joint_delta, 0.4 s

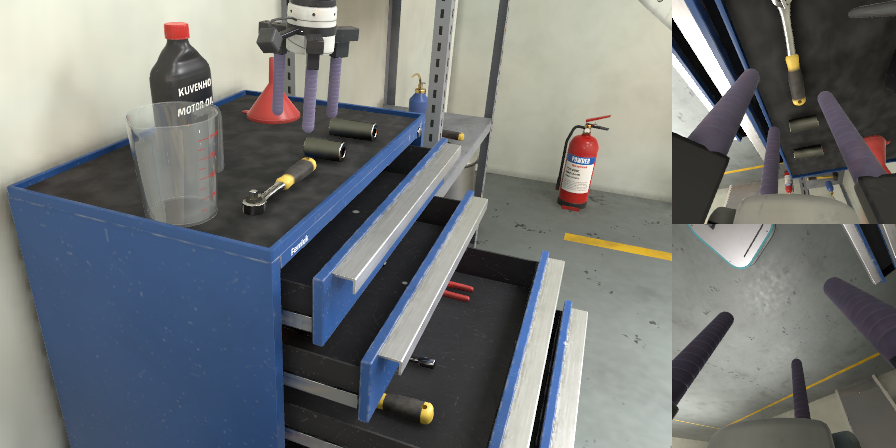R joints 135 16 81 101 99 106 -133, 429 70 1213, 0 0 -100, 0 100 0, 116. L joints 137 39 -46 49 34 -87 -33, 480 842 1079, -1 7 -100, -1 100 7, 79. Torso joints 744. Camera -294 454 1329, 82 36 -45, 41 -91 2

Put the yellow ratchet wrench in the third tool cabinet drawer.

R500500500500500501499500 L458515506488509537476496
